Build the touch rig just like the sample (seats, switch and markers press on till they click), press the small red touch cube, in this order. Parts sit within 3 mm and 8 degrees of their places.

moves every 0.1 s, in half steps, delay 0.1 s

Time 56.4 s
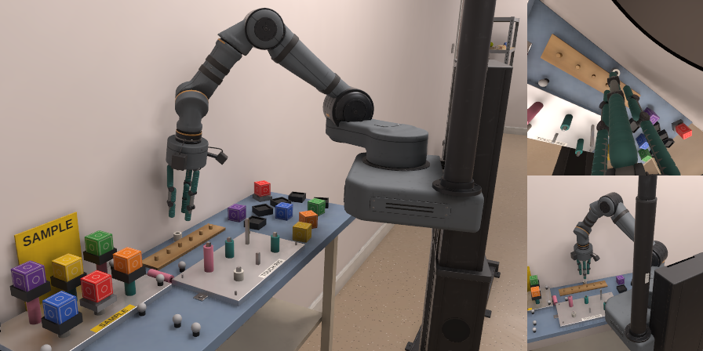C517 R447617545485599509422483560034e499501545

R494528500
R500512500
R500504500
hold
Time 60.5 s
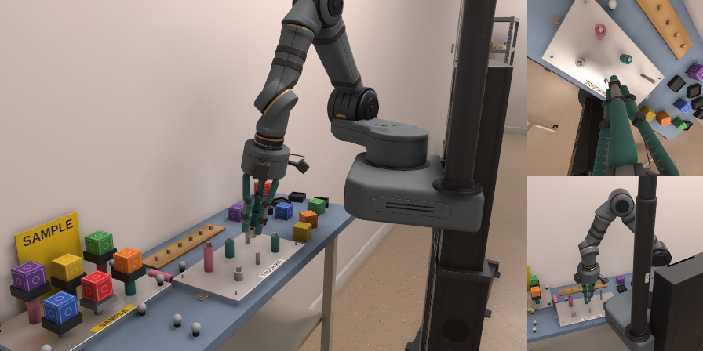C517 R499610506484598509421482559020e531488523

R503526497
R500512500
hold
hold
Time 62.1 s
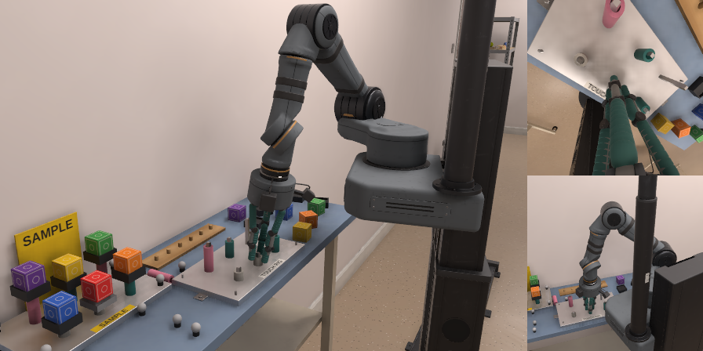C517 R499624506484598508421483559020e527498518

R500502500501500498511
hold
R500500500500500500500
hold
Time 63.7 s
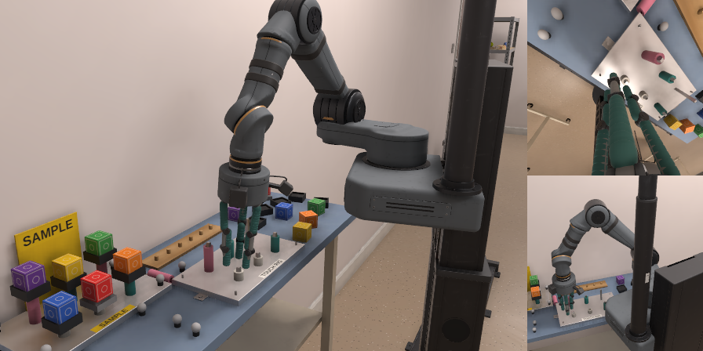C517 R485614472494600504420493560031e514497501

R453500402497500495500
R453502405495500496500
R454512407495500496500e464550441
R458522415495500496500
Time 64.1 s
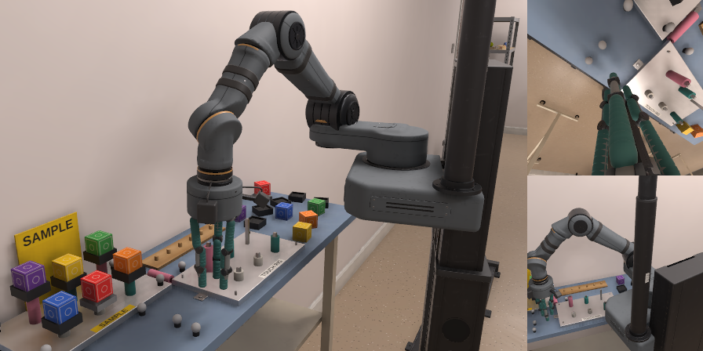C517 R475615450499600502420498560031e505506487

R472532444
R486536474497500500500
R495526493
R497510500
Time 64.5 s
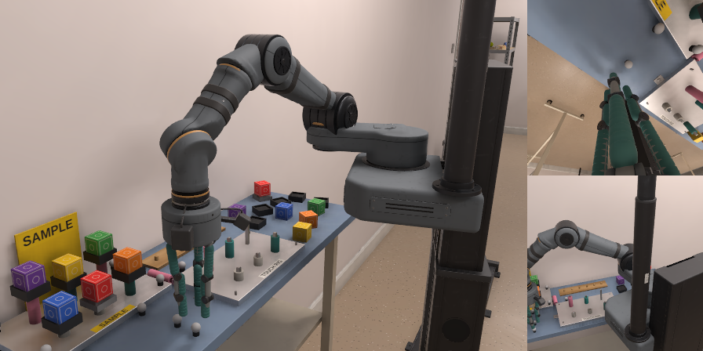C517 R471621442501600501420500560031e500514480

hold
hold
hold
hold
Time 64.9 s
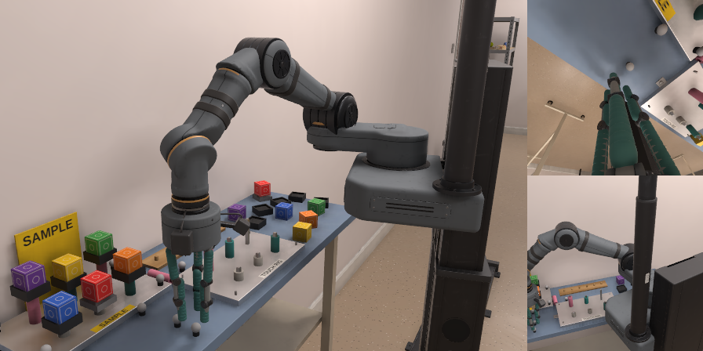C517 R471622442500600500420500560031e501514480

R500510500
R500522500499498502500
R500532500
R502534501498500499492
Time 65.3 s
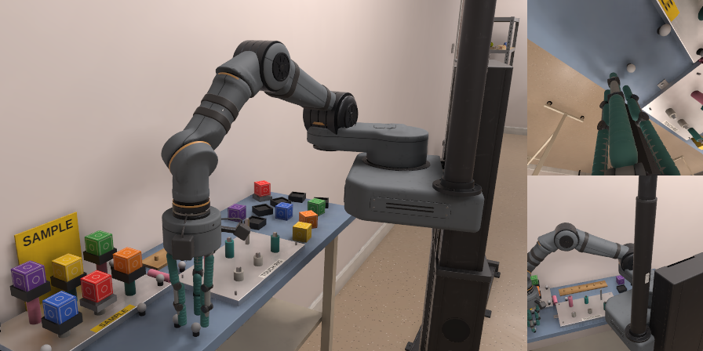C517 R471626442500600500419500559031e500517480

R501528498
R498518499
R500510500
hold
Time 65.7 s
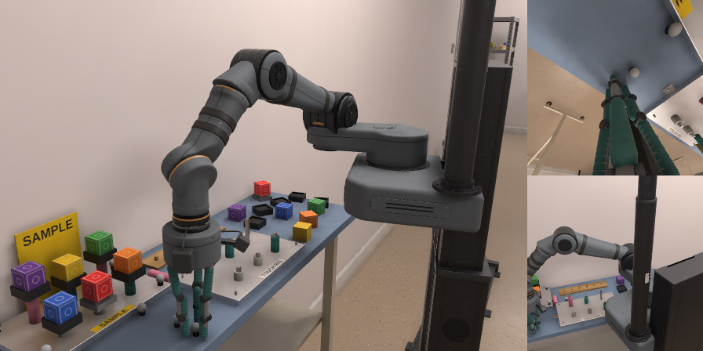C517 R471631442501600499420501559023e499520479

hold
R500498500500500500477
hold
hold
hold
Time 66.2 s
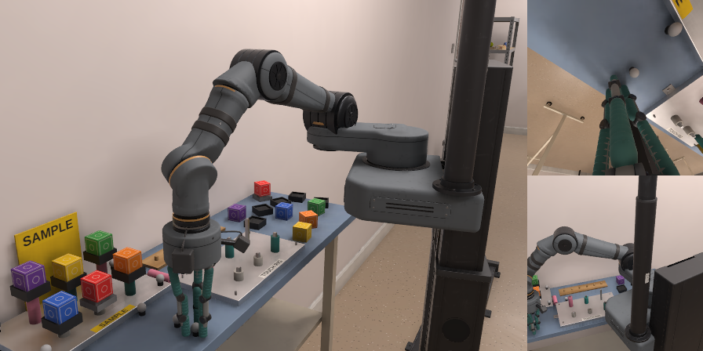C517 R471630442501600499420501559017e499519479

hold
hold
hold
hold
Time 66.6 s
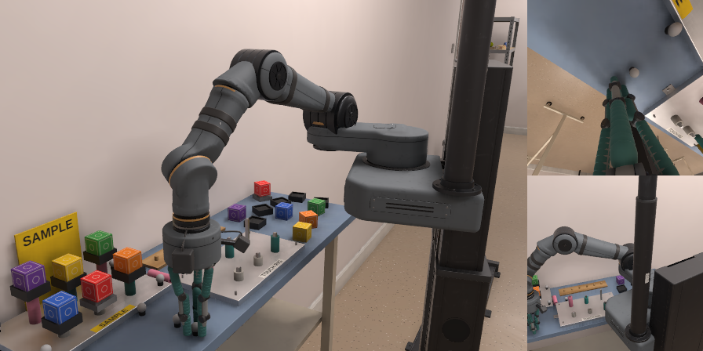C517 R471630442501600499420501559016e499519479

hold
hold
R503480503
R506458511
R519444533
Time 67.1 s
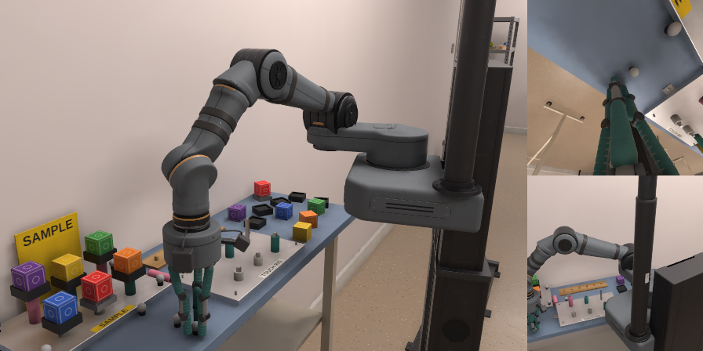C517 R471627443500600499420501559016e500516481

R533442559
R546456578
R554476590
R555494591
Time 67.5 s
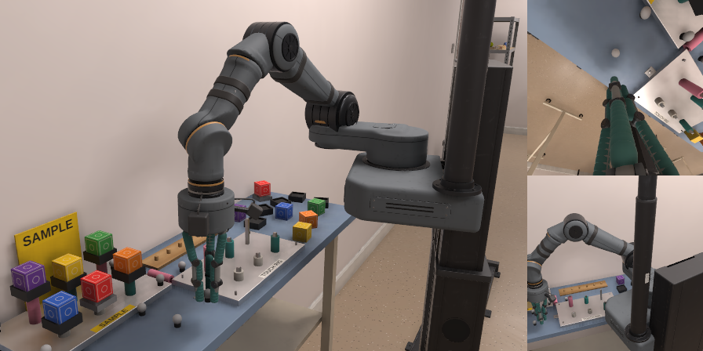C517 R479617456499600499420500559016e508503494

R551506585
R533522556
R514534526
R503528505
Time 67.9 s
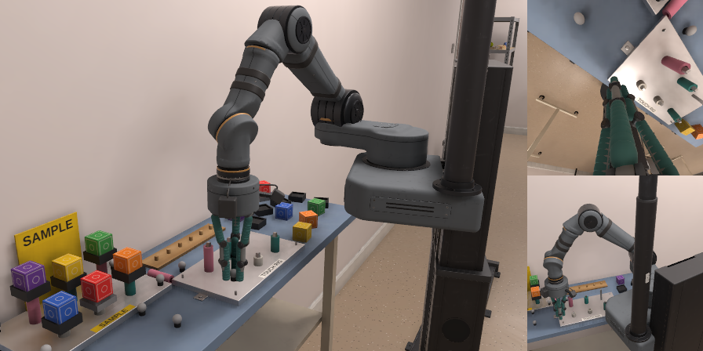C517 R488619471500600499420501560016e511501501

R500514500
hold
hold
hold
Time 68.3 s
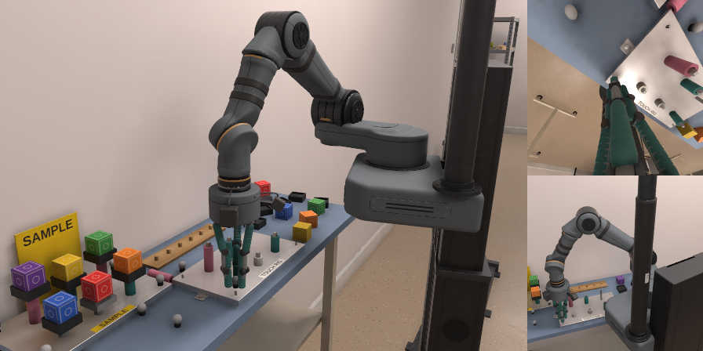C517 R488622472500600499420501559016e511502501

hold
R500506500
R500512500
R500514500
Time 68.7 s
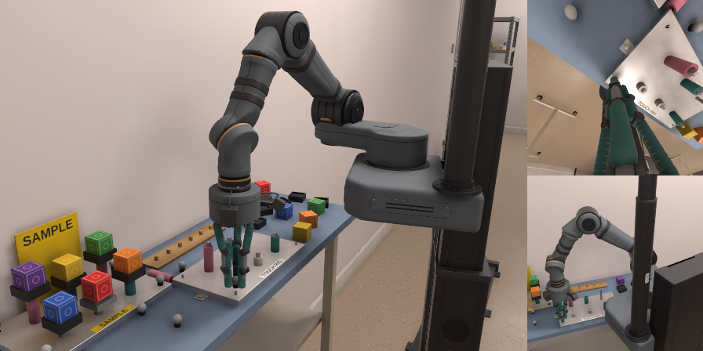C517 R488624472500600499420501559016e510503500

R500512500
R500514500
R500514500
R500516500
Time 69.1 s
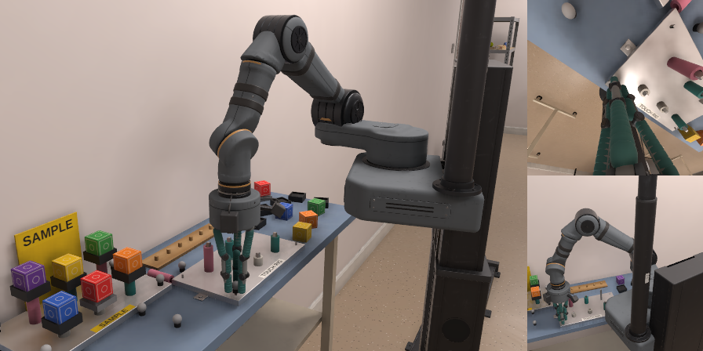C517 R488627472500600500420501559016e509505499

R500514500
R500514500
hold
hold
R500504500
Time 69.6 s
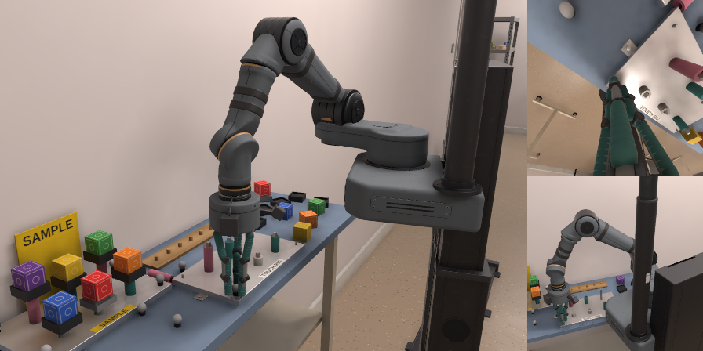C517 R488627472500600499420501560016e509505499

R500498500
R500496500
hold
hold
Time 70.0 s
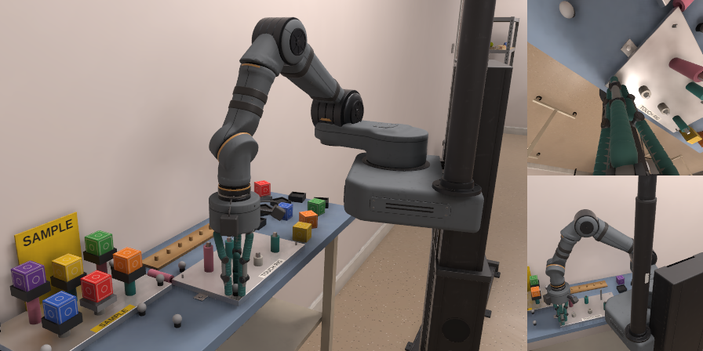C517 R488627472500600499420501559016e509505499

R500498500
R500500500500500500511
hold
hold
hold
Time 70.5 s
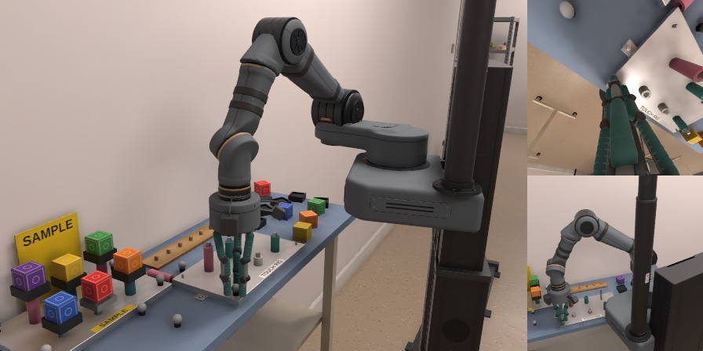C517 R488627472500600499420501559027e509505499

hold
hold
R500480500500500500503
R495460496
R473454476
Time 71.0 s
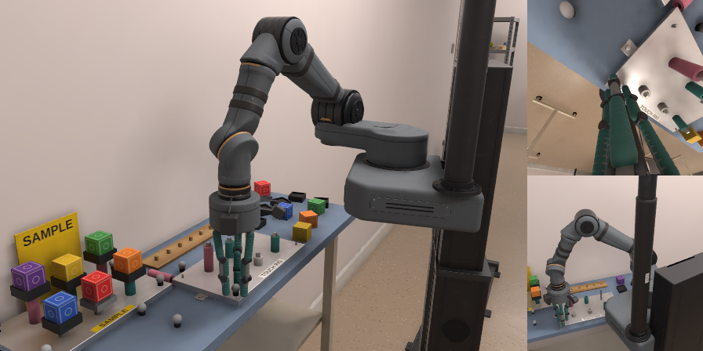C517 R488624471500600499420501560028e510502500

R445460454
R425476440e466524472
R418494433e455542458
R419504434
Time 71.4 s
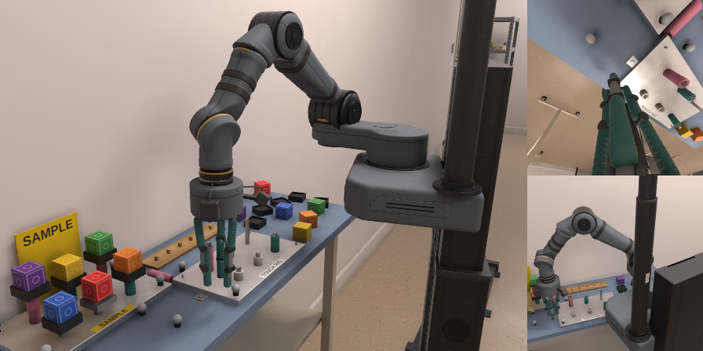C517 R473617459501600499420501559030e503506494

R425508437
R446518455500500503500
R471528475
R489522491
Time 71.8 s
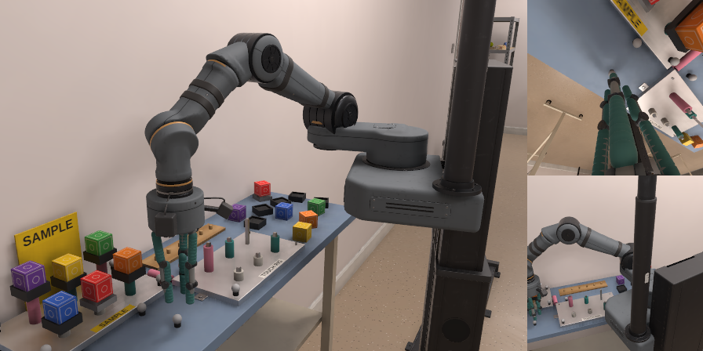C517 R462620449502600500420501559030e495515485

R496510499
hold
R500502500
hold
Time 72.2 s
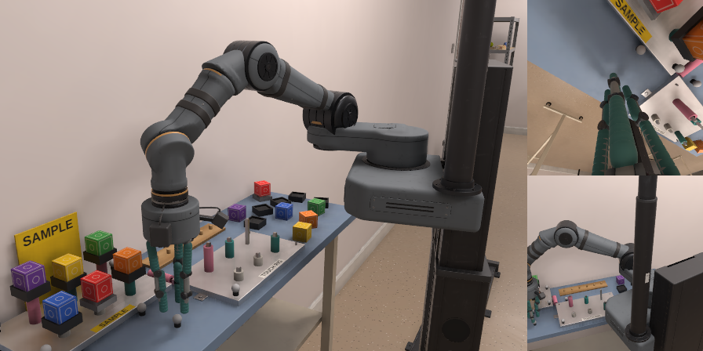C517 R461622449500600500420501559030e495516485

hold
R503510500
R503520500
R502530501
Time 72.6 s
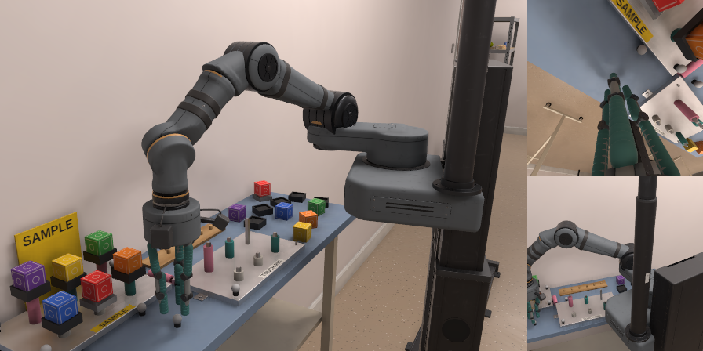C517 R462624449500600500420500559030e495517485

R500534500500500500493
R498530499
R498520499
R500508500
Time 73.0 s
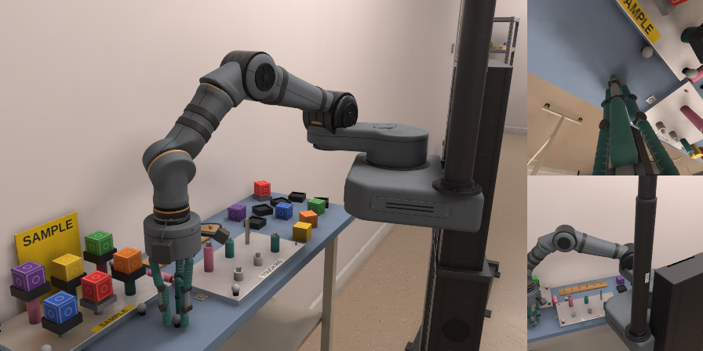C517 R461630449500600500420500559023e494521483

hold
hold
R500500500500500500477
hold
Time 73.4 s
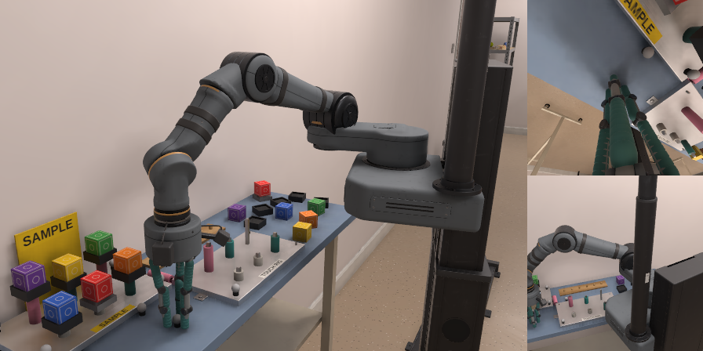C517 R462630449500600500420500559023e494521483

hold
hold
hold
hold
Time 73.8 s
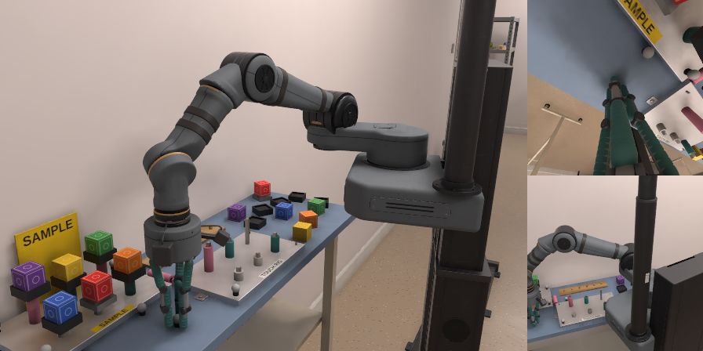C517 R462630449500600500420500559016e494521483

hold
hold
R502482501
R503460505
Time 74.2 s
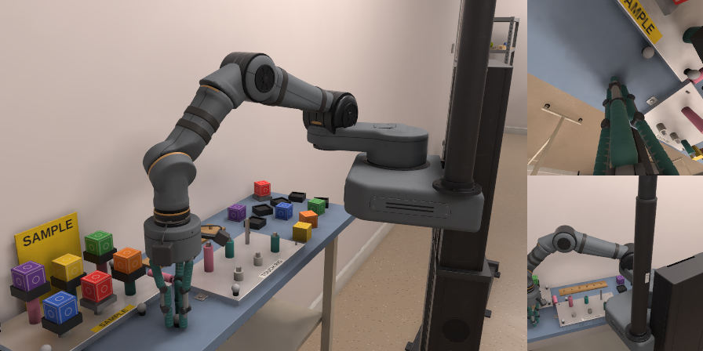C517 R462629449500600500420500559016e494520484

R516440522
R529430539
R545438558
R554454572
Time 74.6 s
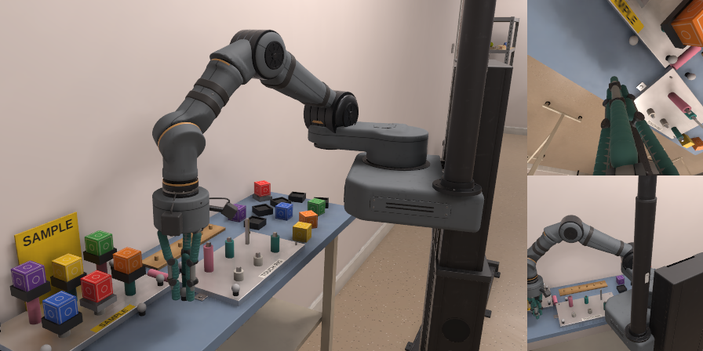C517 R467615457499600499419500559016e501507493

R559470578
R560480580
R562488581
R563492582
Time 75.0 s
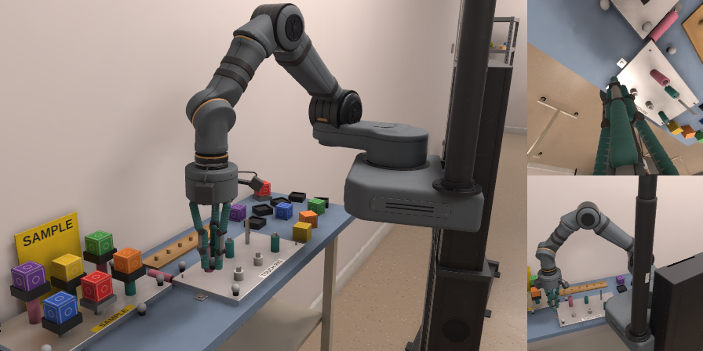C517 R482610476499600499420500559016e510496506

R563496582
R563500582
R563502582
R562500581
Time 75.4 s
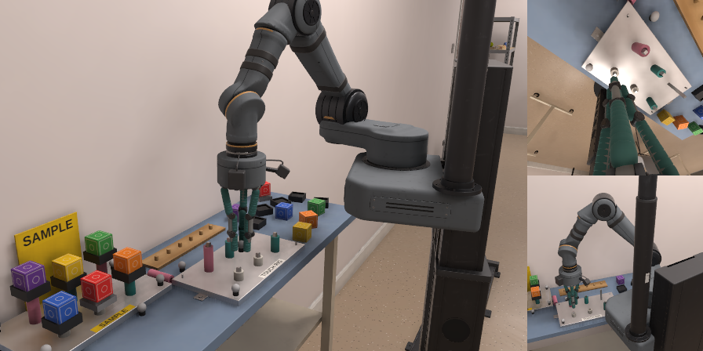C517 R493610492499600499420500559016e520490519

R562500581e546484554
R562500581e547484555
R563500582e544482552
R562500581e547484552
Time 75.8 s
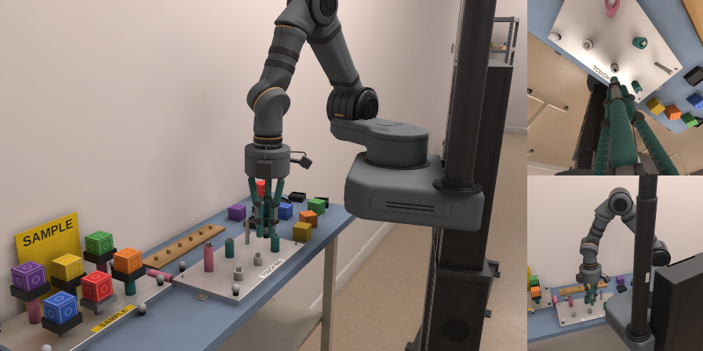C517 R508610513499600499420500559016e530485531

R562504581e547488549
R562512581e550500546
R556528573e539514534
R546544559e514526518
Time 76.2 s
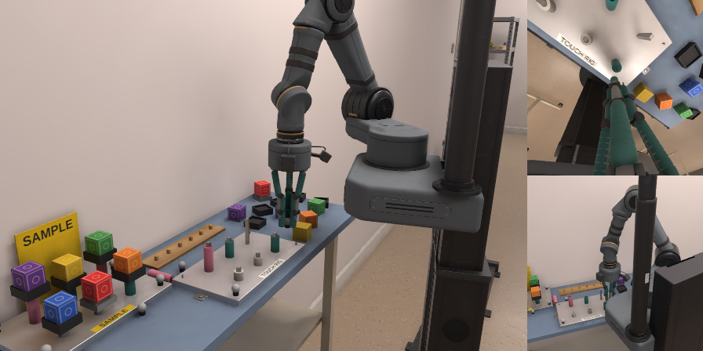C517 R520613528500600500420500559016e540485541

R526548534e493532502
R506542511e487530494
R499526502e490520494
R500510500e497508497
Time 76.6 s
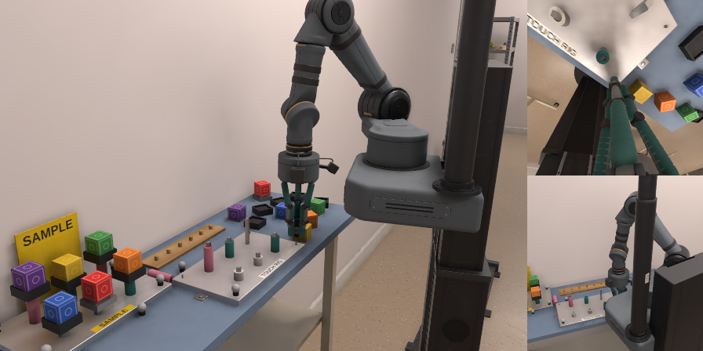C517 R523622532500600500420500560016e538491540

Re503504500
R500500500
hold
hold
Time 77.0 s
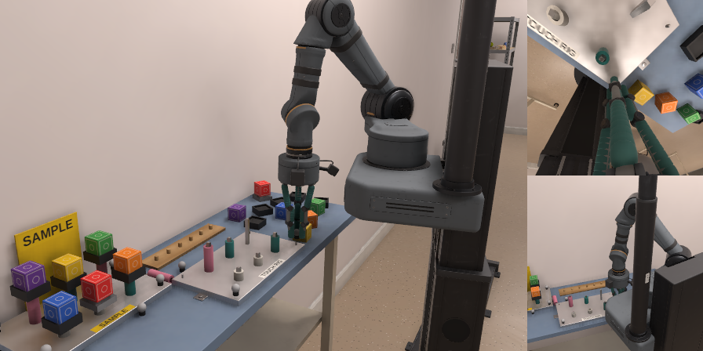C517 R523622532500600500420500560016e539492540

R500508500
R500514500
R500514500
R500514500
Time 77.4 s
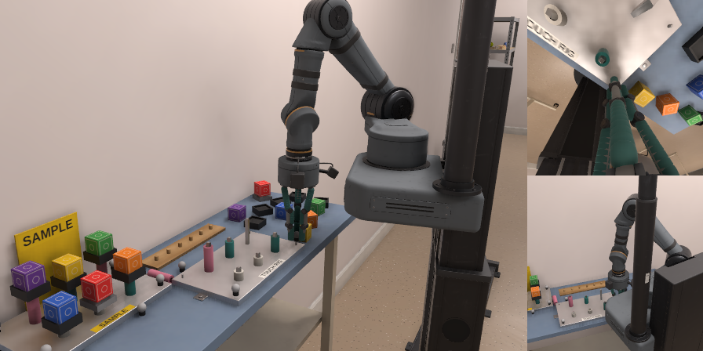C517 R523624532500600500420500560016e537494539

R500514500
R502514501
R500514500
R500514500
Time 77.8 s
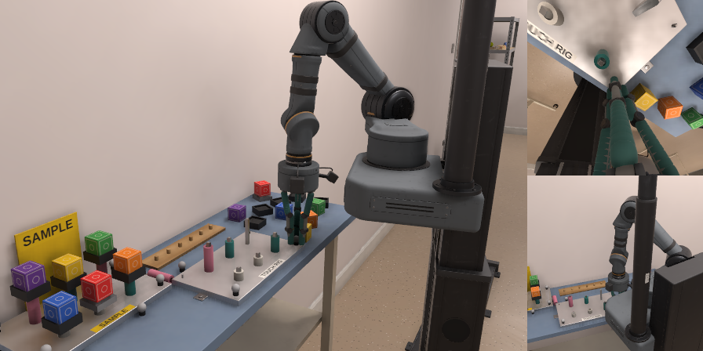C517 R523627532500600500420500560016e535496539

R503514500
hold
hold
R502506501
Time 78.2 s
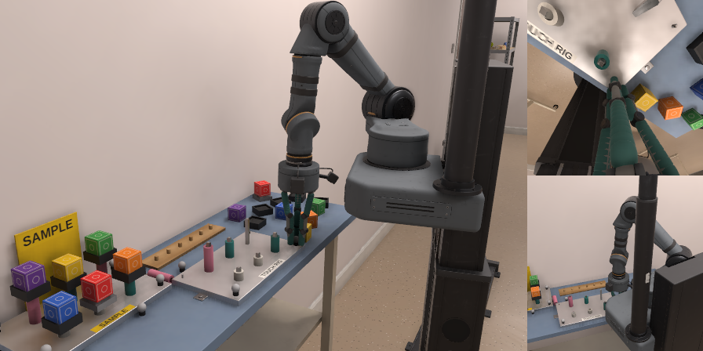C517 R523627532499600500420500560016e535496539

R502498501
R502496501
hold
hold
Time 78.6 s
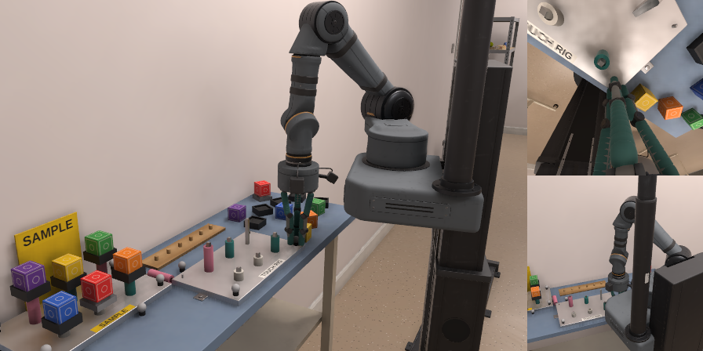C517 R523627532500600500420500560016e535495539

R503498500
R503500500500500500511
hold
hold
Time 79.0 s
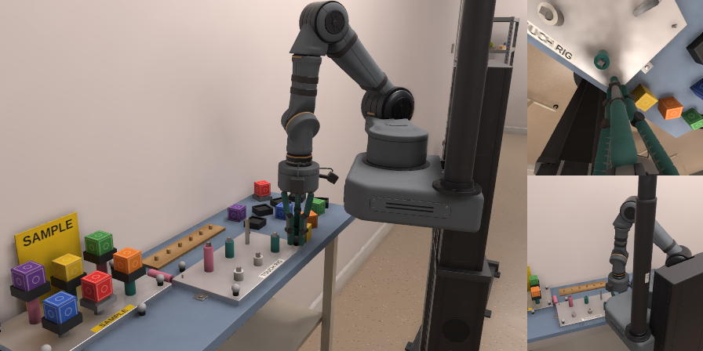C517 R523627532500600500420500560024e535495539

hold
hold
hold
R498480499
R496458499500502500500
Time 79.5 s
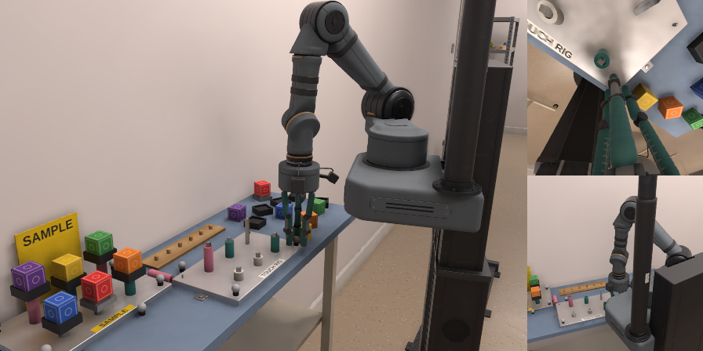C517 R523626532500600500420500560027e536494539

R477438493500512500500
R454430483501522498500
R427442471501528498500
R410464463500532500500
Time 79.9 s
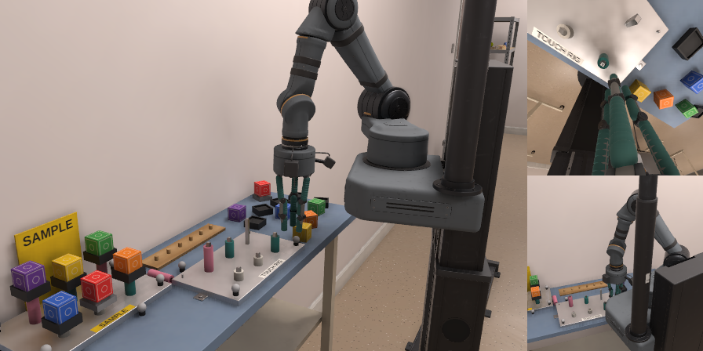C517 R514612528500600500429500570027e540487542

R402482459500536500500
R400490460500538500500
R400496460500538500500
R400500460500540503500
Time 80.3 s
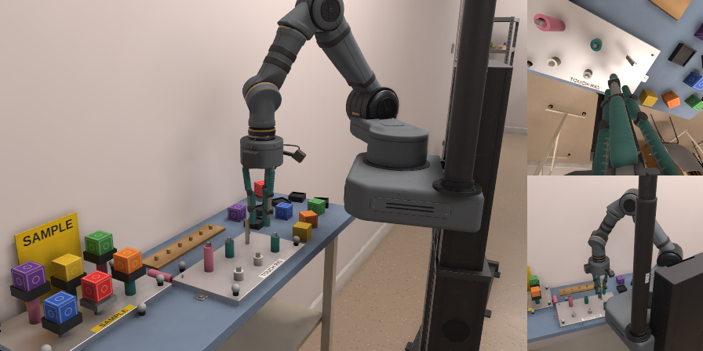C517 R493609519501600499451501587027e527491538

R400502460500540503500
R400502460500538503500
R400506460500536503500e434544472
R402514459500534503500e437550471
